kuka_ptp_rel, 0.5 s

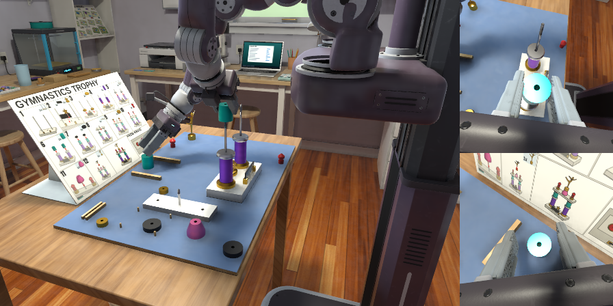R joints -9 76 15 72 129 32 19, 596 -13 77, 50 49 -71, 70 -71 0, 54. L joints 4 12 52 111 80 45 7, 310 51 249, -1 -70 -71, -100 1 0, 34. Torso joints 808. Base. Camera 40 790 471, 30 -86 -40, -94 -33 0

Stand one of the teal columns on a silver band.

R: PTP_REL {A1 0.00, A2 0.03, A3 -0.03, A4 -0.03, A5 -0.04, A6 -0.02, A7 0.05}
L: PTP_REL {A1 0.01, A2 2.10, A3 1.74, A4 -2.27, A5 1.50, A6 -0.24, A7 -2.16}
L: GRIP(24.6)
